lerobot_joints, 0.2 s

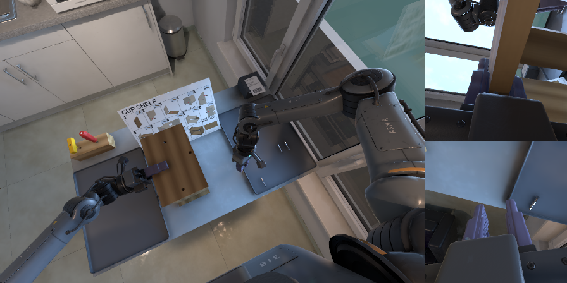R joints 69 42 -111 102 -63 -4 125, 303 -203 153, -31 10 -94, 36 -91 -21, 26. L joints 37 56 -79 99 -9 47 -51, 388 79 322, 0 -100 0, 0 0 -100, 20. Torso joints 639. Base. Camera 209 -21 944, 30 -13 -94, -40 -92 0
{"right_j1.pos": 68.8, "right_j2.pos": 41.9, "right_j3.pos": -111.0, "right_j4.pos": 102.2, "right_j5.pos": -63.2, "right_j6.pos": -3.9, "right_j7.pos": 125.0, "right_grip.pos": 28, "left_j1.pos": 36.7, "left_j2.pos": 55.6, "left_j3.pos": -78.8, "left_j4.pos": 98.9, "left_j5.pos": -9.1, "left_j6.pos": 47.0, "left_j7.pos": -50.7, "left_grip.pos": 22, "t1.pos": 639.0, "forward.pos": 0.0, "left.pos": 0.0, "turn_left.pos": 0.0}

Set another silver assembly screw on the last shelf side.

{"right_j1.pos": 64.9, "right_j2.pos": 42.9, "right_j3.pos": -111.8, "right_j4.pos": 99.2, "right_j5.pos": -62.0, "right_j6.pos": -5.0, "right_j7.pos": 128.2, "right_grip.pos": 28, "left_j1.pos": 36.6, "left_j2.pos": 55.5, "left_j3.pos": -78.7, "left_j4.pos": 98.8, "left_j5.pos": -8.9, "left_j6.pos": 47.4, "left_j7.pos": -50.5, "left_grip.pos": 0, "t1.pos": 639.1, "forward.pos": 0.1, "left.pos": 0.0, "turn_left.pos": 0.0}
